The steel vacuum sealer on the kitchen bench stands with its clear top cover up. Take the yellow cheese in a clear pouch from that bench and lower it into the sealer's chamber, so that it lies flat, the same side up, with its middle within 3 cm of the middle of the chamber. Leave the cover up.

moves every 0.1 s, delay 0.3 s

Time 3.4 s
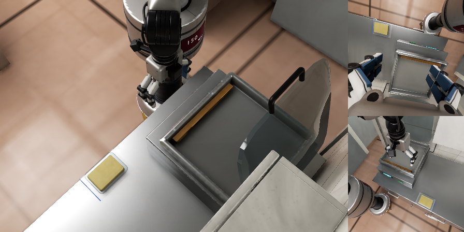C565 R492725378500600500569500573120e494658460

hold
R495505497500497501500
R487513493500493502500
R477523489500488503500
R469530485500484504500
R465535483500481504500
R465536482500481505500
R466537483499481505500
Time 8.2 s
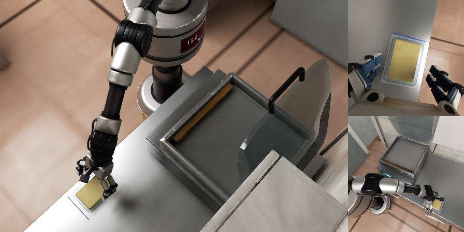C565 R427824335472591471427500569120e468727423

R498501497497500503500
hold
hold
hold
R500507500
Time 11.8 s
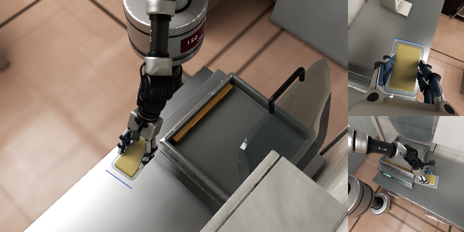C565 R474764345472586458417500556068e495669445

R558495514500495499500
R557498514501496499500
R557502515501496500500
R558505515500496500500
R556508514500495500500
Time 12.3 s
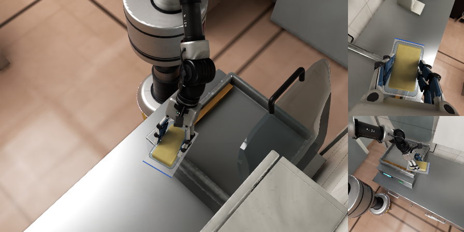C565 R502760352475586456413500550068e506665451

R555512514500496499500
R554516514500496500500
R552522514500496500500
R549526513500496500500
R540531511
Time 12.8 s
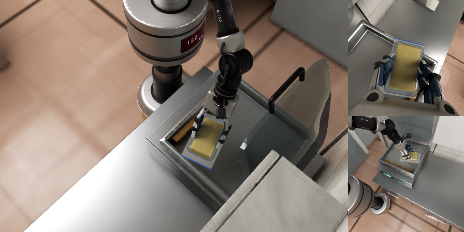C565 R528763358478587455410500544068e516666453

R530531507
R519529505
R512524503
R505517502
R502510501
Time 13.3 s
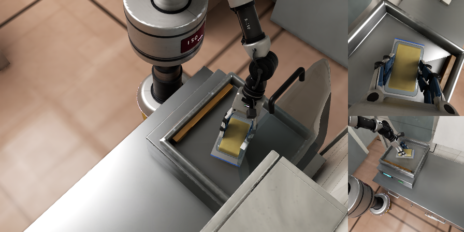C565 R550777364479586454408499540068e529673451

R500504501
hold
hold
R500502500500500500540
R500500500500500500540
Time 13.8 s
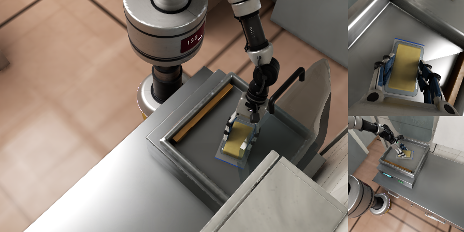C565 R553785365480586454408500540068e532677448

R500499500500500500540
R499495500500500499540
R499487502500500499540
R500477503500500500500
R503463507
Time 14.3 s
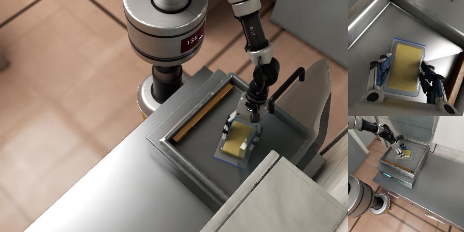C565 R553784365480587454408500540088e532677449

R506454512
R509450519
R510453524
R512460526
R510469524
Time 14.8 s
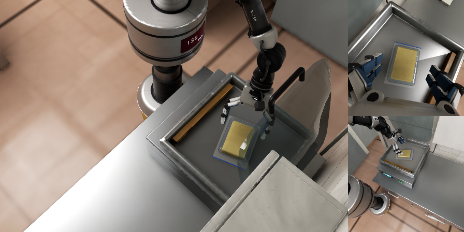C565 R554768368480586454408500540120e529670455

R507483516
R502493506
hold
hold
hold
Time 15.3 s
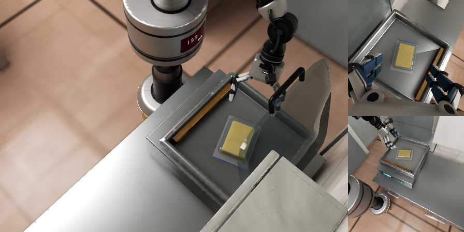C565 R559753379480586454408500540120e527660466

hold
hold
hold
hold
hold
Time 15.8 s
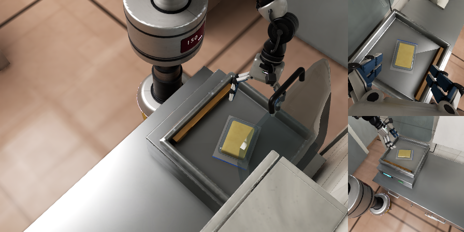C565 R559753379480587454408500540119e527660466

hold
hold
hold
hold
hold
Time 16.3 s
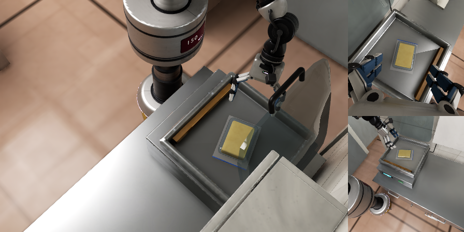C565 R559753378480587454408500540119e527661466

done
